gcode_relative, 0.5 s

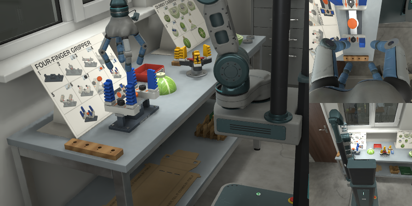R 431 261 253, 1 1 -100, -66 75 0, 80, tips 0 -50 157, 49 0 158, 0 49 157, -50 0 158. Base. Camera -301 1475 706, 43 -81 -40, -90 -43 -9

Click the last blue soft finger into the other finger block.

G91 G1 X-22.0 Y1.5 Z-2.8 A-0.3 B-0.2 C0.0 S79.6
